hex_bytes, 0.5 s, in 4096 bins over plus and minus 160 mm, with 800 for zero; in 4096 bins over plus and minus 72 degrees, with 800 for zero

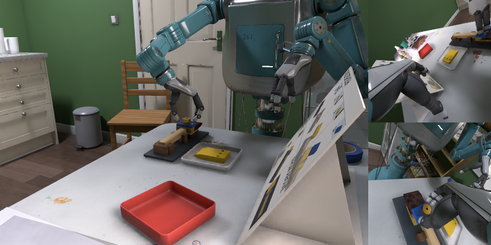R 0 278 941, 0 100 0, 100 0 4, 44, tips 15 17 124, 21 77 125, 4 77 125. L 282 207 828, 0 100 0, 68 0 73, 96, tips 15 12 123, 21 -106 124, 4 -106 125. Base. Camera 1098, -1 30 95, 100 2 0

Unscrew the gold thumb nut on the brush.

80D80B8088028019C987D800800800800800800800800800800800800800800800000800800800800800800800800800800800800
